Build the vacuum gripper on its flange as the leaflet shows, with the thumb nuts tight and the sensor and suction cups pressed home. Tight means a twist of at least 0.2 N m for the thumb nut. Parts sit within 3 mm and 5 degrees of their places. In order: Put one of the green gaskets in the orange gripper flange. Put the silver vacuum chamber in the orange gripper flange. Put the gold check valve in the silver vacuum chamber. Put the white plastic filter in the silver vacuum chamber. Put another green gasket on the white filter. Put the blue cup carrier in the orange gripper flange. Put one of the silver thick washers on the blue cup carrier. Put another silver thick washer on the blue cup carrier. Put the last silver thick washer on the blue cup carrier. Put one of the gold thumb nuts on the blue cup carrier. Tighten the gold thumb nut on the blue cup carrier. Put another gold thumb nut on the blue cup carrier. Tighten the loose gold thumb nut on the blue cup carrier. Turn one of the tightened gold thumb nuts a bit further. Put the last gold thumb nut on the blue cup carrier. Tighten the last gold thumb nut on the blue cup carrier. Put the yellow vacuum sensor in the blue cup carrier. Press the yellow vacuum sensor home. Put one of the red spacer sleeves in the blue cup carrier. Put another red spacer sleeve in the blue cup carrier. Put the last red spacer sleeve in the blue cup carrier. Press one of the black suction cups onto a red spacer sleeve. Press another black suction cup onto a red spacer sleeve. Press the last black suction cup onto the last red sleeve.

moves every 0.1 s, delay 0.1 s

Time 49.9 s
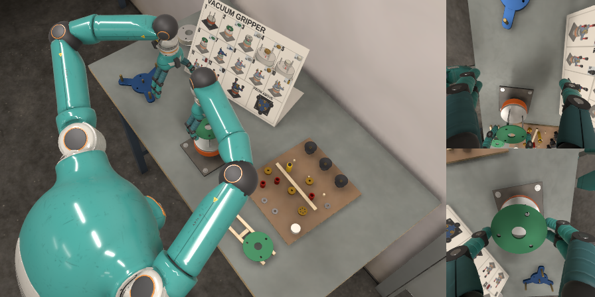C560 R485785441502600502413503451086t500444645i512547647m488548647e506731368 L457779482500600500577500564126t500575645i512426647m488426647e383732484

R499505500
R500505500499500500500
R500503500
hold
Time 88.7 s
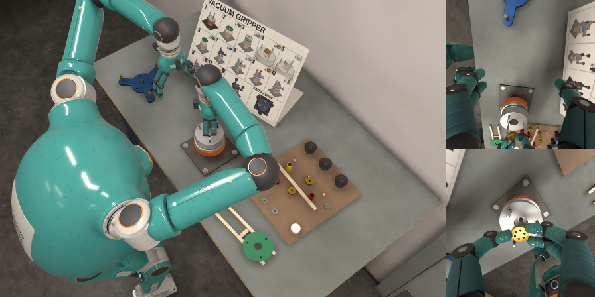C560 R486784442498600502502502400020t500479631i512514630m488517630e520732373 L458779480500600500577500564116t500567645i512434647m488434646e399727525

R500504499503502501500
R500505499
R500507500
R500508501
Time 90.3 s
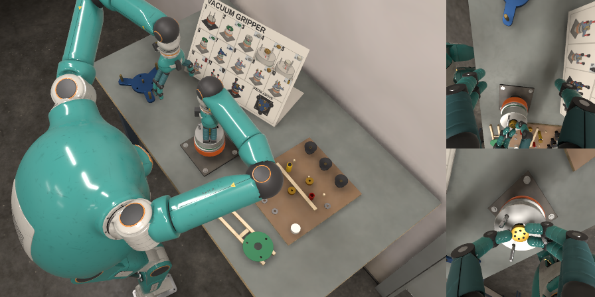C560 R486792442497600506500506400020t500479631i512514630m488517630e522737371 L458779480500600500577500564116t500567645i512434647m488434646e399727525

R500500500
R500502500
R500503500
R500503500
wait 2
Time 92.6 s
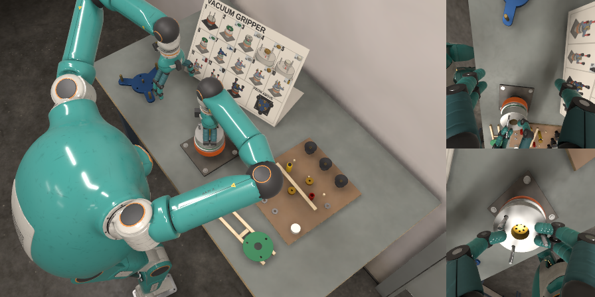C560 R486793442497600506500506400040t500470630i512528630m488528630e522737371 L458779480500600500577500564116t500567645i512434647m488434646e399727525

R501485499
R501485499
R500486500
R500485500
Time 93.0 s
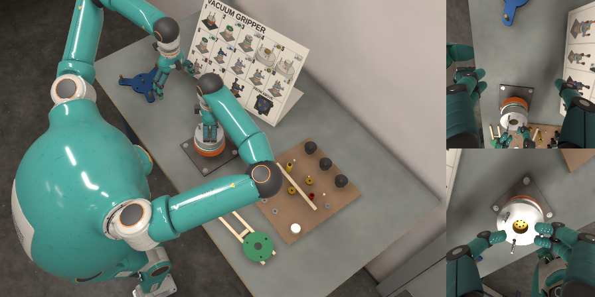C560 R487788441497600507500507400040t500470630i512528630m488528630e521735370 L458779480500600500577500564116t500567645i512434647m488434646e399727525

R503483497
R508482492
R517488482
R526497472499499500500e506499466
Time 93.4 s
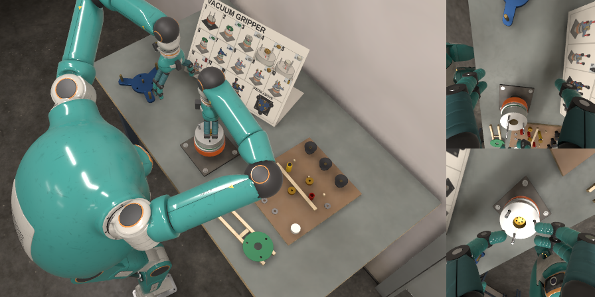C560 R488780440497600506500506400040t500470630i512528630m488528630e521732368 L458779480500600500577500564116t500567645i512434647m488434646e399727525

R530503467 Le500498499
R530504466499499499500e505503461
R530509466
R530500468499500499500
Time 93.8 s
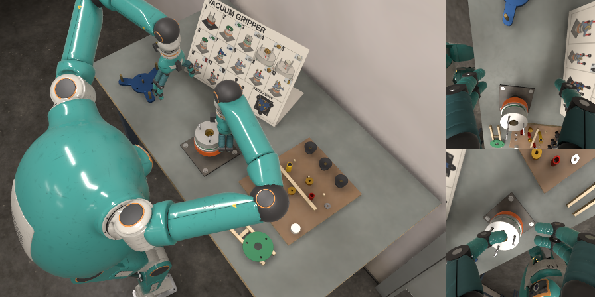C560 R500782426497600505501505400040t500470630i512528630m488528630e524734353 L458780480499600500577500564116t500567645i512434647m488434646e399727525

R530506466498499500500
R531505466
R531505467498499499500
R530505467e493501468
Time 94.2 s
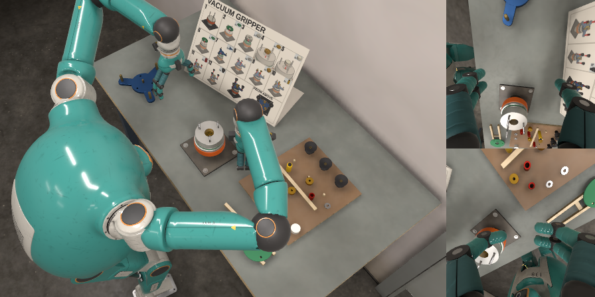C560 R511782414498600504502504400040t500470630i512528630m488528630e523735336 L458779480500600500577500564116t500567645i512434647m488434646e398726525

R530504467
R531503467499500499500
R531505467498499499500
R531505468
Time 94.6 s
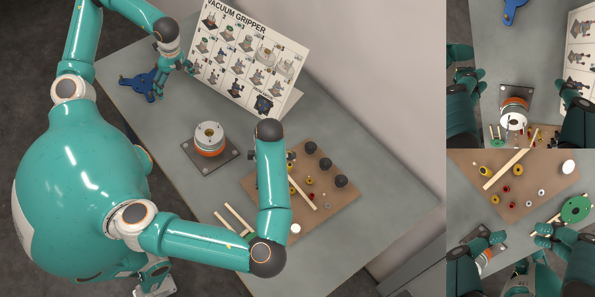C560 R526784398498600502502502400040t500470630i512528630m488528630e520736322 L458779480500600500577500564116t500567645i512434647m488434646e398726525

R530508468
R529512469499500499500
R527520471
R524527474
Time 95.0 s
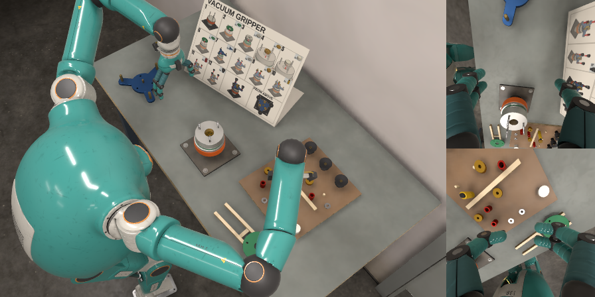C560 R539788383499600501503501400040t500470630i512528630m488528630e516738313 L458779480500600500577500564116t500567645i512434647m488434646e398726525

R523531475e494504487
R521531477 Le501500500
R516532483
R510535488
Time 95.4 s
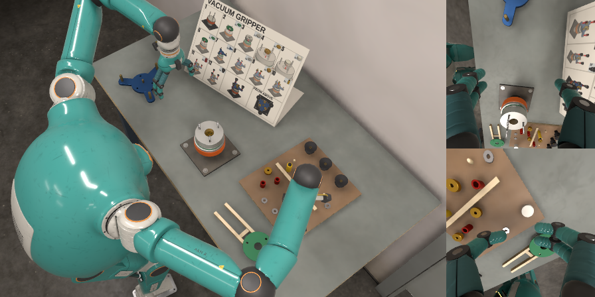C560 R549800373499600501503501400040t500470630i512528630m488528630e513741307 L458779480501600500577499564116t500567645i512434647m488434646e398725525

R506524495
R501520498
R500511501
hold
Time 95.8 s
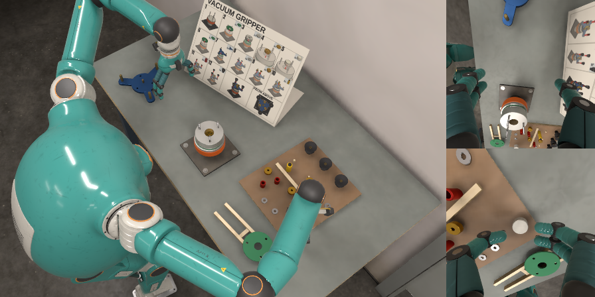C560 R552812369499600500503500400040t500470630i512528630m488528630e513745306 L458779480500600500577500564116t500567645i512434647m488434646e398726525

R500500500
hold
hold
R500503500
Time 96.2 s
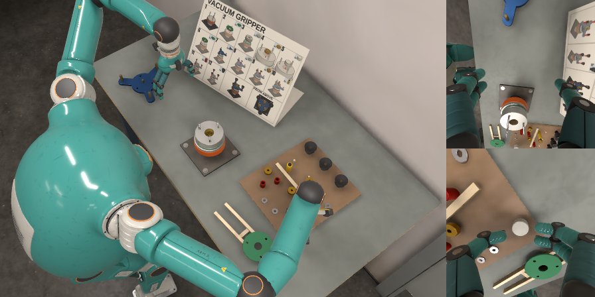C560 R552813369499600500503500400040t500470630i512528630m488528630e514745306 L458779480500600500577500564116t500567645i512434647m488434646e398726525

R500507500
R500509500e501499502
R500509500
R500508500
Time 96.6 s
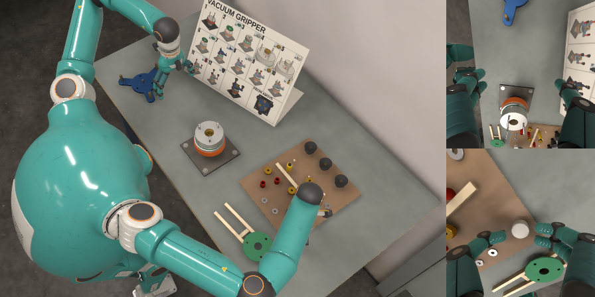C560 R552815369499600500503500400040t500470630i512528630m488528630e514745306 L458779480500600500577500564116t500567645i512434647m488434646e398726525

R499510500499499500500
hold
R500501500
hold
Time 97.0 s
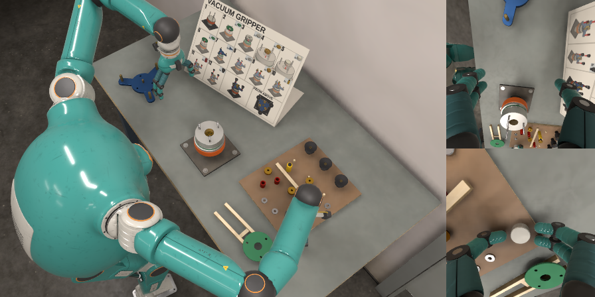C560 R552818369500600500504500400040t500470630i512528630m488528630e514746307 L458779480500600500577500564116t500567645i512434647m488434646e398725525

hold
Rt500506499i500496500m500496500
Rt500507499m500495500
Ri500495500m500495500
Rt500503500i500496500m500495500
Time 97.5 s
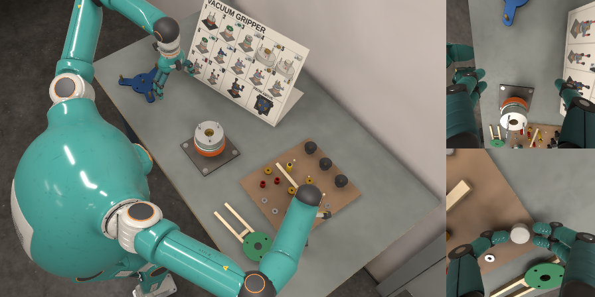C560 R552818369500600500504500400032t500475629i512525630m488524630e514746307 L458779480500600500577500564116t500567645i512434647m488434646e398725525

Ri500496500m500495500
Rt500501500i500496500m500495500
Rt500502500i500496500m500495500
Rt500503500i500496500m500495500
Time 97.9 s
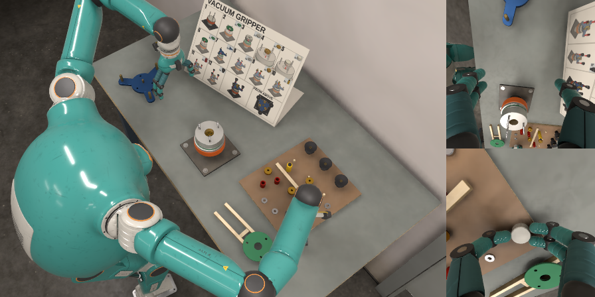C560 R552818369500600500504500400025t500478629i512520630m488519630e514746307 L458779480500600500577500564116t500567645i512434647m488434646e398725525

Rt500504500i500496500m500495500
Rt500499500i500496501m500501500
Ri500496501
Rt500502499i500499500m500498499
Rt500504498i500499498m500496498
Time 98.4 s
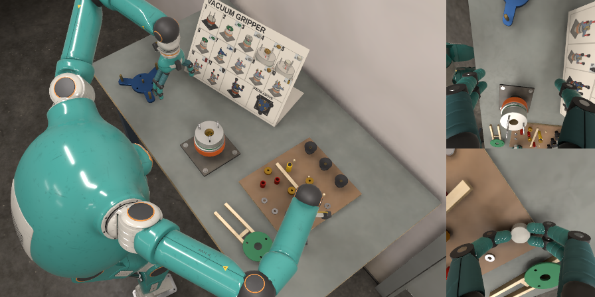C560 R552818369500600500504500400023t500477630i512517631m488518631e514746307 L458779480500600500577500564116t500567645i512434647m488434646e398725525

Rt500504499i500500499m500497499
Ri500499499m500497499
hold
R500496500m500496499
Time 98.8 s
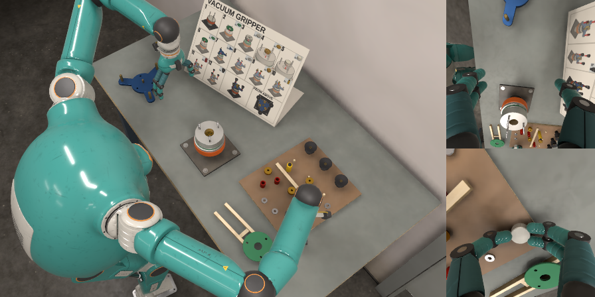C560 R552818369500600500504500400021t500479629i512517631m488517631e514746307 L458779480500600500577500564116t500567645i512434647m488434646e398725525

R500492500
R500489500i500498499
R500490500
R500494500
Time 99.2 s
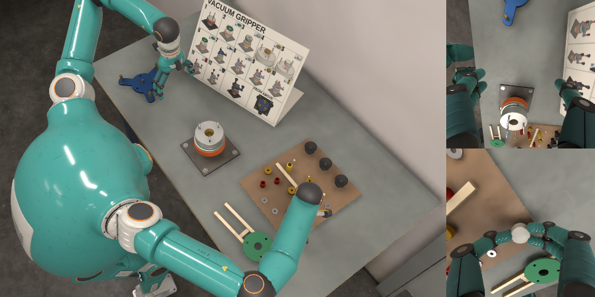C560 R552815369500600500504500400021t500479630i512517631m488517631e514745306 L458779480500600500577500564116t500567645i512434647m488434646e398725525

hold
hold
R499490501
R496479503
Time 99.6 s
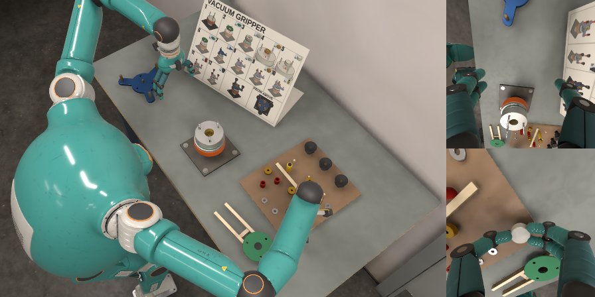C560 R552814369500600500504500400021t500479630i512517631m488517631e514745306 L458779480500600500577500564116t500567645i512434647m488434646e398725525

R493470506
R489467510
R483470517
R478477523
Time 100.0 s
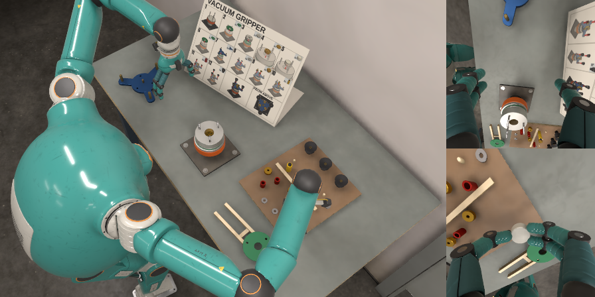C560 R548801373500600500504500400021t500479630i512517630m488517631e513741306 L458779480500600500577500564116t500567645i512434647m488434646e398725525

R475483527
R474487529500499500500
R474489530e509495519
R475489530
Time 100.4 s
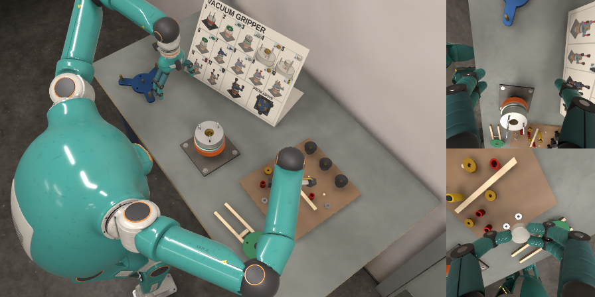C560 R537794385500600500505500400021t500479630i512517630m488517631e516740312 L458779480500600500577500564116t500567645i512434647m488434646e398725525

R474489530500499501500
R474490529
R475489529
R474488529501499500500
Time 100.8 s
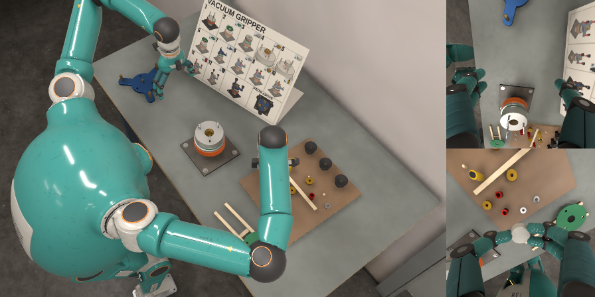C560 R526789397500600500506500400021t500479630i512517630m488517631e520739322 L458779480500600500577500564116t500567645i512434647m488434646e398725525

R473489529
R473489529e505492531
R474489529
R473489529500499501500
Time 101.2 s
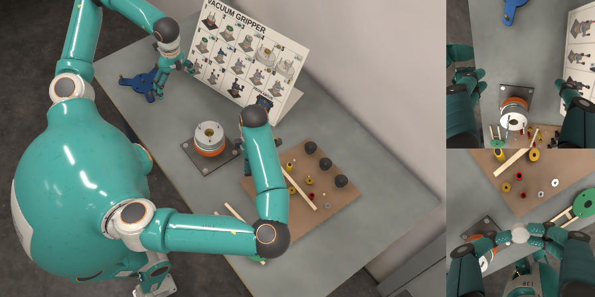C560 R515784410500600500507500400021t500479630i512517630m488517631e523736335 L458779480500600500577500564116t500567645i512434647m488434646e398725525

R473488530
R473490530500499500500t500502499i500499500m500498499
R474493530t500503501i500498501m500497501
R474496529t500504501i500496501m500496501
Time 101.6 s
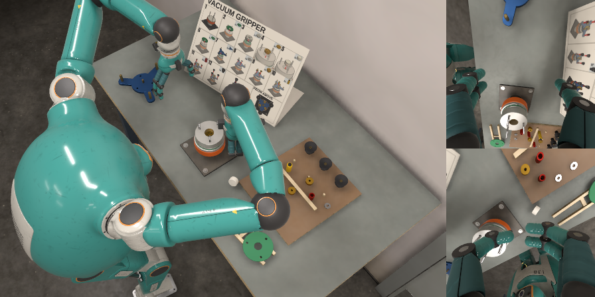C560 R503779423500600500508500400015t500482629i512515630m488513630e524733350 L458779480500600500577500564116t500567645i512434647m488434646e398725525

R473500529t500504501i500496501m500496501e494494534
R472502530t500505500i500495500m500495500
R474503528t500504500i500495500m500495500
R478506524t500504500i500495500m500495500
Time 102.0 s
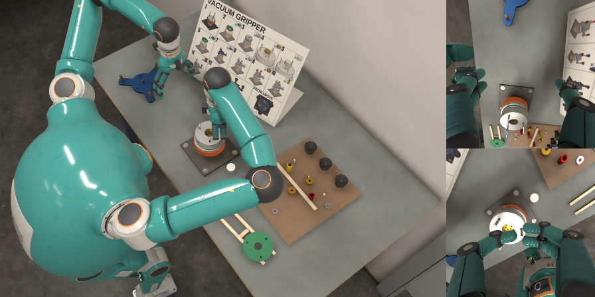C560 R493779434500600500508500400007t500486630i512511631m488509631e521731366 L458779480500600500577500564116t500567645i512434647m488434646e398725525

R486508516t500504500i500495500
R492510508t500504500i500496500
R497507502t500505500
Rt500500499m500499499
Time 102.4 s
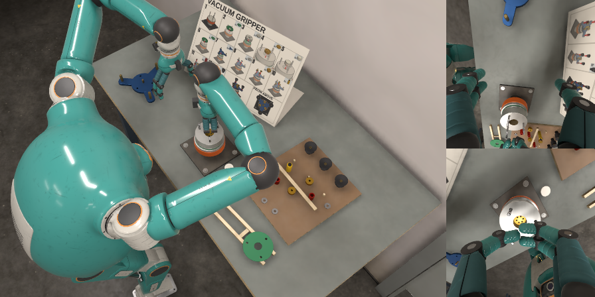C560 R486783442500600500508500400000t500491630i512505631m488505631e519732375 L458779480500600500577500564116t500567645i512434647m488434646e398725525

Rt500502498i500497498m500497498
Rt500502498i500497498
Rm500498499
R501497499500504500500t500496501i500505501m500505501
R503494496500509500500t500486502i500517502m500517502
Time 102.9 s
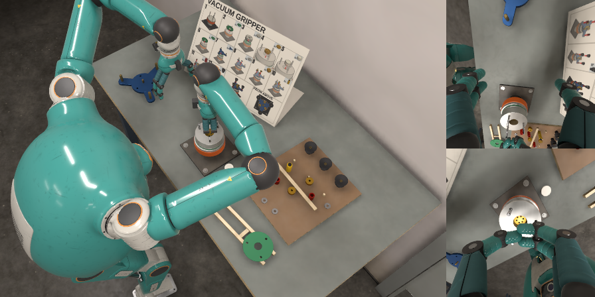C560 R486783442500600500507500400000t500493629i512503630m488503630e519733375 L458779480500600500577500564116t500567645i512434647m488434646e398725525

R506493492500514500500t500480502i500522501m500522501
R508494488500516500500t500481500i500518500
R510497487500517500500i500513499m500513499
R511500487500518500500t500495499
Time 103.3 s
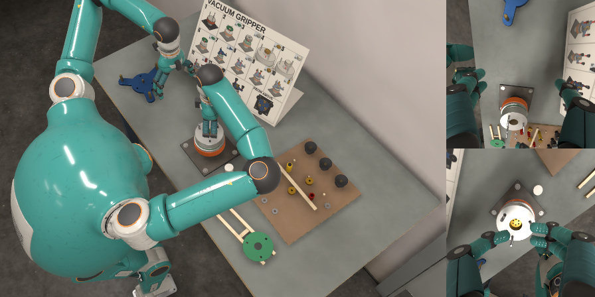C560 R488781439500600500490500401029t500476631i512521631m488522631e520731371 L458779480500600500577500564116t500567645i512434647m488434646e398725525

R512503486500518500500i500504500m500504500
R512504485500517500500
R513504485500517500500
R513504484500518500500
